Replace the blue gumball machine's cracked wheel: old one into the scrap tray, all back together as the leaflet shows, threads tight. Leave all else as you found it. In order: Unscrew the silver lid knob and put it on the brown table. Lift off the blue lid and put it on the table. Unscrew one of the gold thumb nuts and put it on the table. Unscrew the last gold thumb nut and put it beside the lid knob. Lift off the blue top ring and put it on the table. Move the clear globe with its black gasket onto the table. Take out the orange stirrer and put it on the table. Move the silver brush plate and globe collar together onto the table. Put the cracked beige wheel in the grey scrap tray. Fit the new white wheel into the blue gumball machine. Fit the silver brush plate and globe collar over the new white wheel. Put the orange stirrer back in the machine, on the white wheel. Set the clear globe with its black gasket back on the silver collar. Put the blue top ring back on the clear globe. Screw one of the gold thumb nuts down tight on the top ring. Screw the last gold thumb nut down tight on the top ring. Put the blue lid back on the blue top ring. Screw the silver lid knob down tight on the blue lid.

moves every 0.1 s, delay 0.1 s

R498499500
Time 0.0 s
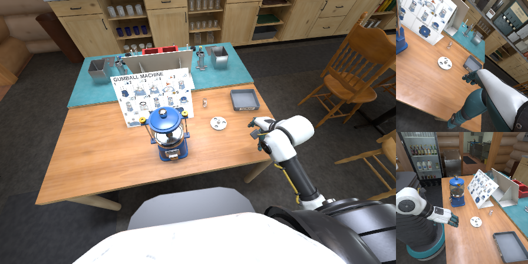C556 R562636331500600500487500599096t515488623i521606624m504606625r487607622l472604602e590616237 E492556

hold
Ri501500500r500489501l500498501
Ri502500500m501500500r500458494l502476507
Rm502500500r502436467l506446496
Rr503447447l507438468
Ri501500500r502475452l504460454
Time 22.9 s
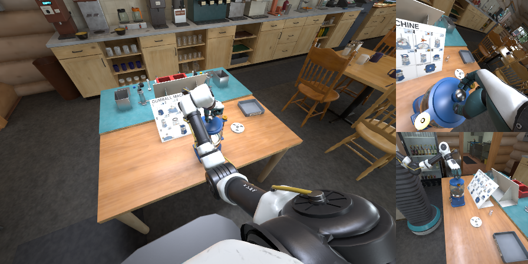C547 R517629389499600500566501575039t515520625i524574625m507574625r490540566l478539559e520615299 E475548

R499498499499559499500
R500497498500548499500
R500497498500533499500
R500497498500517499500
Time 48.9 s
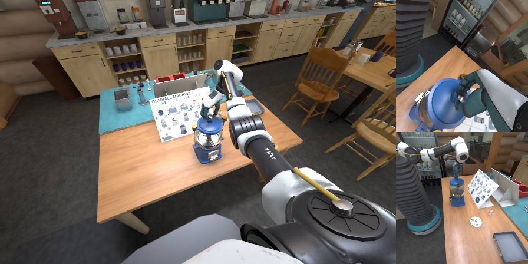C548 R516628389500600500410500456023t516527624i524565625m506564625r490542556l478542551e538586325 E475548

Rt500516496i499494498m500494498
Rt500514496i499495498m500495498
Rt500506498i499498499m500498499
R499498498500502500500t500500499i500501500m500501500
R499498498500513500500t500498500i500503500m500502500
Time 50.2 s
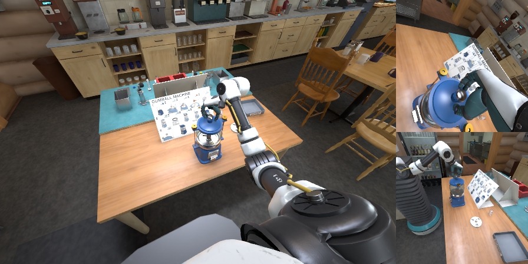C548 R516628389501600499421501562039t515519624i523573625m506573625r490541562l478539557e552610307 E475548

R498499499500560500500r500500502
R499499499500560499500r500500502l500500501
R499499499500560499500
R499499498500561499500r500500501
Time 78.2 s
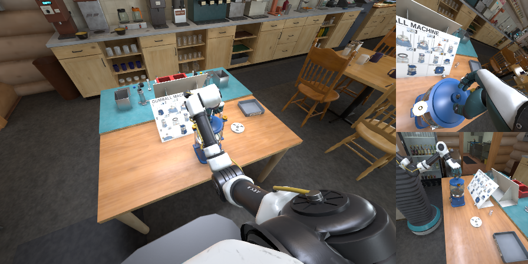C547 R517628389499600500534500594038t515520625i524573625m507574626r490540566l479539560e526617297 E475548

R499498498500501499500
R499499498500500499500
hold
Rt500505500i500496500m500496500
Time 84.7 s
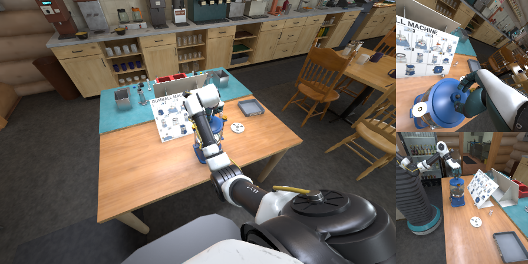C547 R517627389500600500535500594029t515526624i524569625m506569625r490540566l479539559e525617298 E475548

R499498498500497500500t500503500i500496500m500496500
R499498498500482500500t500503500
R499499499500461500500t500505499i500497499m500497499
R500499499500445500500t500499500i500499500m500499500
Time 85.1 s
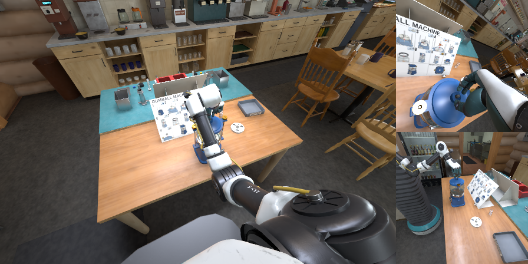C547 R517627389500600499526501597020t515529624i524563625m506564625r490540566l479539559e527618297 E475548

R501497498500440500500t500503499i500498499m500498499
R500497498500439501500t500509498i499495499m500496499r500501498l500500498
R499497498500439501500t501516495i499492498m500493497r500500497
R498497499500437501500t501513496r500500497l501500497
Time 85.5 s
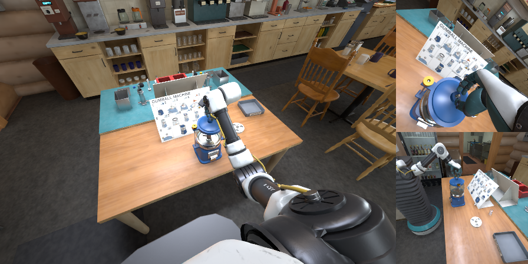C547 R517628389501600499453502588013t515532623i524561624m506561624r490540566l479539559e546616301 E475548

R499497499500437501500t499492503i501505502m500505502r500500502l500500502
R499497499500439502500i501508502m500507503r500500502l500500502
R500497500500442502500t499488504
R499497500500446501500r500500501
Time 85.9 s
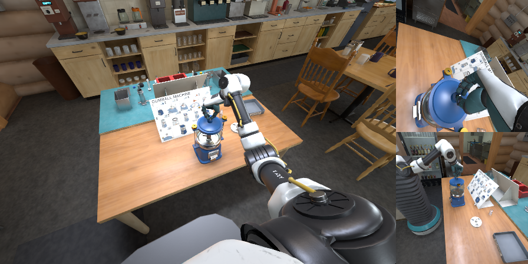C548 R517628389502600500403502526011t515535623i524561625m506561625r490540565l479539559e551605312 E475548

R499497499500453501500
R499497497500462500500
R499495497500479500500
R499493497
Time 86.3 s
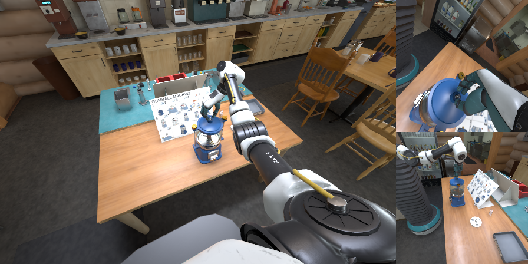C548 R517628389500600500407500462018t515531624i524563625m506563625r490540566l479539559e540589323 E475548

R501493498
R501494498
R500496498500500500500
hold
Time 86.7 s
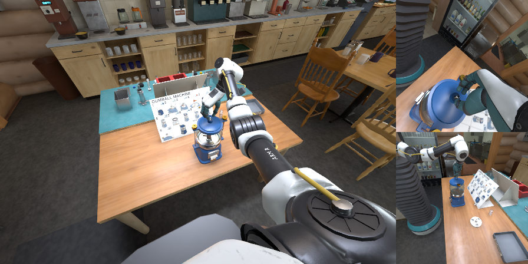C548 R517626389500600500410500456018t515531624i524563625m506563625r490540566l479539559e538586325 E475548

hold
R499501498
R499504498
R499504498
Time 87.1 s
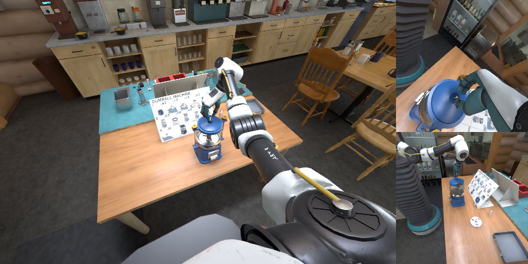C548 R517626389500600500410500456018t515531624i524563625m506563625r490540566l479539559e538586325 E475548

hold
hold
hold
R500491498500507500500t500489500i500511500m500511500
R501484498500514500500
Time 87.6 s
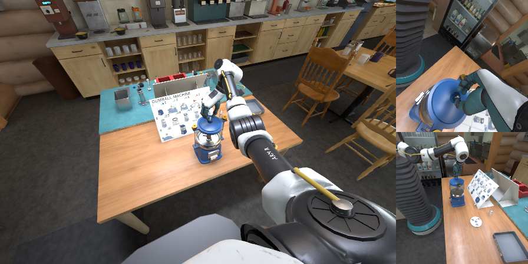C548 R517628389500600500410500456018t515531624i524563625m506563625r490540566l479539559e538586325 E475548

R505477497500520500500
R510474495500522500500t500496500
R520474493500523500500
R527476492500522500500
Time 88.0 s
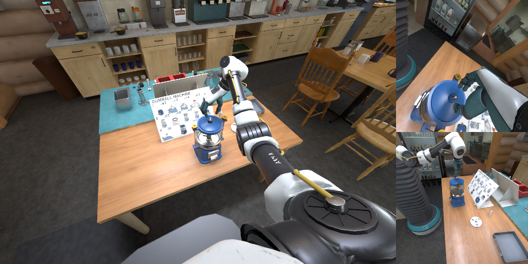C548 R519620389500600500402500478039t515520624i524574625m506574625r490540566l479539559e546592321 E475548

R527480492500518500500
R519485493500513500500
R509492495500507500500
hold
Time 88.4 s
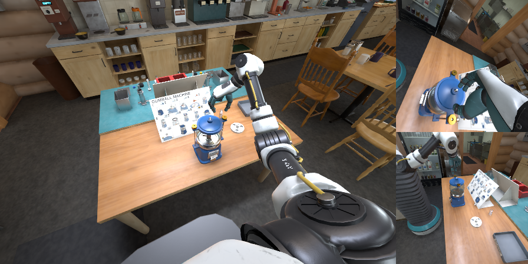C548 R528613386501600500400501503040t515519625i524574625m506574625r490540566l479539559e560595317 E475548

hold
R499498499
hold
hold
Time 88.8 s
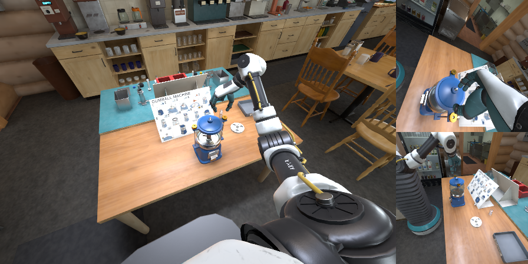C548 R529613386501600500400501505040t515519625i524574625m506574625r490540566l479539559e561595316 E475548

hold
R501498498
hold
hold
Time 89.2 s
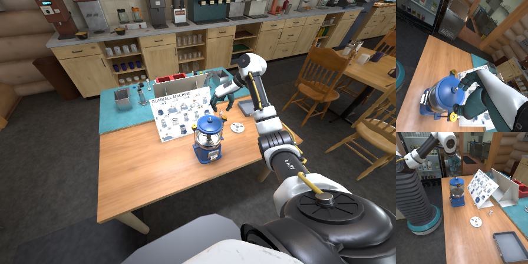C548 R529612386501600500400501505040t515519625i524574625m506574625r490540566l479539559e561595316 E475548

hold
B500498501
B501493503
R500499499 B502486507
B502478510
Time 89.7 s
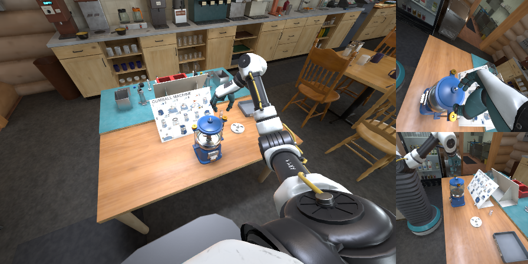C547 R529612386501600500400501505040t515519625i524574625m506574625r490540566l479539559e562595316 E475548

B503471514
B504465517
B505459520
B505453522
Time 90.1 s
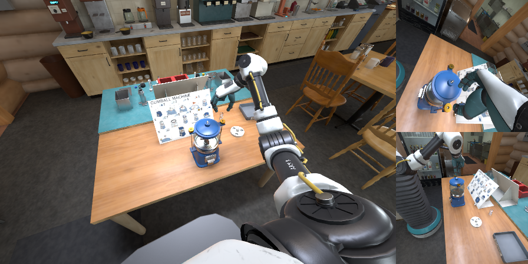C547 R530613387500600500400500505040t515519625i524574625m506574625r490540566l479539559e561595315 E475548

B506450524
B507447526
B507446526
B507444527
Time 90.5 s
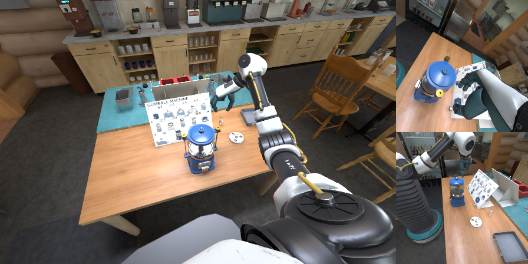C547 R529613386500600500400500505040t515519625i524574625m506574625r490540566l479539559e560595314 E475548

B507445527
B506447526
B506449524
B505453522
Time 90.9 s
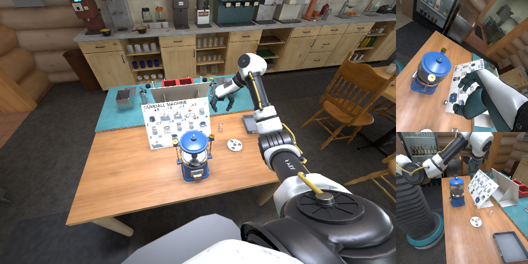C548 R529613386500600500400500505040t515519625i524574625m506574625r490540566l479539559e559595314 E475548

B505457520
B504463518
B504470514
B503477511
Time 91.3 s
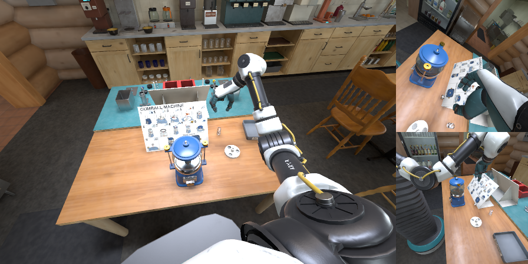C548 R528613386500600500400500505040t515519625i524574625m506574625r490540566l479539559e559595314 E475548

B502485507
B501492504
hold
hold
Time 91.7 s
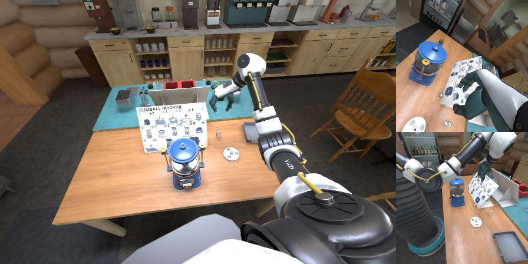C548 R528613385500600500400500505040t515519625i524574625m506574625r490540566l479539559e560595315 E475548

hold
hold
hold
hold
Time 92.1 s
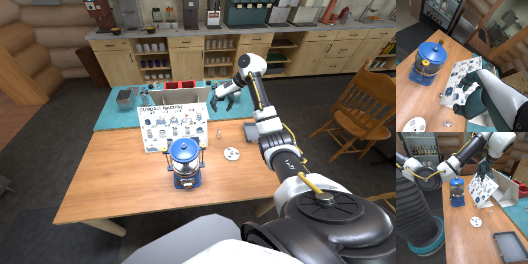C547 R529613386501600500400501505040t515519625i524574625m506574625r490540566l479539559e562595316 E475548

hold
hold
hold
hold
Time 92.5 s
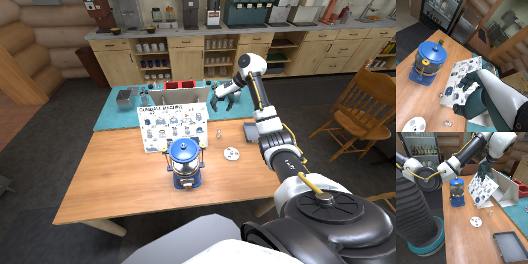C548 R529613386500600500400501505040t515519625i524574625m506574625r490540566l479539559e562595316 E475548

hold
R500501499
R500506499e501507500
R499514498e501515500
R499523498e501523500
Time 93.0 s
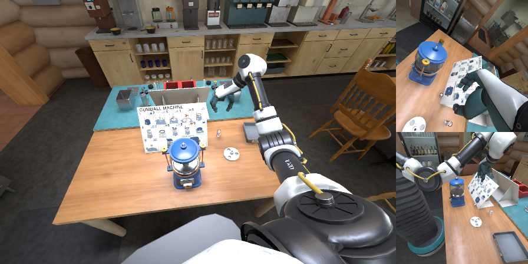C548 R529613386500600500400500505040t515519625i524574625m506574625r490540566l479539559e562595316 E475548

R499527498e502525499
R500524499e502523500
R500520498e502522501
R500519499e502522502
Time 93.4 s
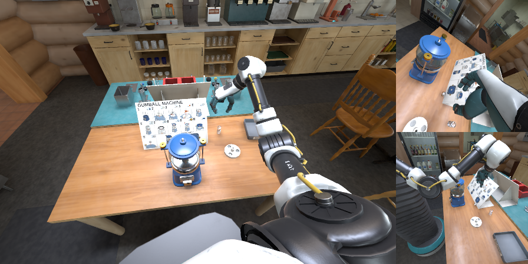C548 R529615385501600499400501505040t515519625i524574625m506574625r490540566l479539559e562596315 E475548

R499521498e502524501
R499520498e502523502
R499519498e503523502
R500520499e503523502
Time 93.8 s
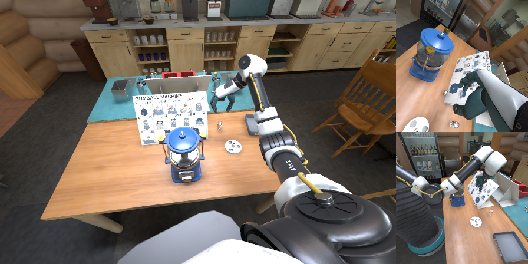C548 R530615384501600500400501505040t515519625i524574625m506574625r490540566l479539559e563596314 E475548

R500521499e503524502
R500518499e504523502
R500512498e504520503
R499505498
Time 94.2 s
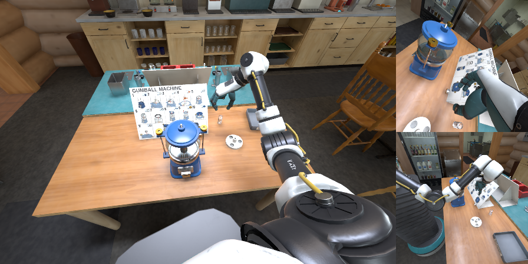C549 R531613382501600500400501505040t515519625i524574625m506574625r490540566l479539559e565596312 E475548

R499499498
hold
hold
hold
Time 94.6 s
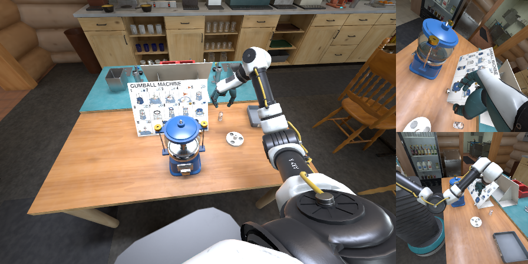C550 R531611381500600500400500505040t515519625i524574625m506574625r490540566l479539559e566595312 E475548

hold
Ri500501500
Rt500494501i499507502m499492496
Rt500484502i496518502m499478482
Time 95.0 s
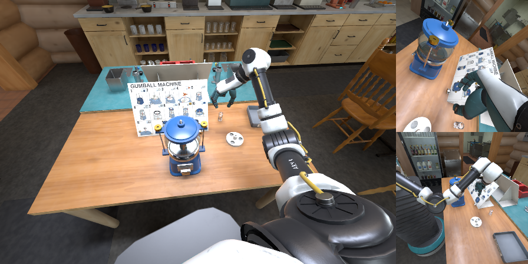C550 R531611381500600500400501505040t515519625i524575625m506574625r490540566l479539559e566595312 E475548

Rt500474500i493525500m500470462
Rt501475497i493523496m500480461
Ri495514496m501492469
Rt500492498m501498487
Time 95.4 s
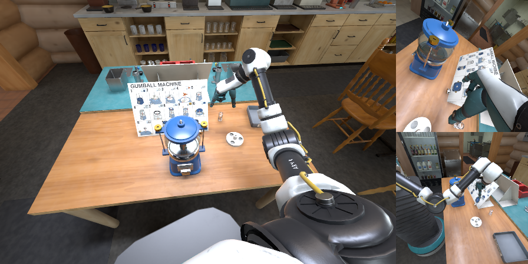C550 R531611381500600500400500505066t515492624i517601625m506544586r490540566l479539559e566595312 E475548

Rm501498493
Rm500499496
hold
hold
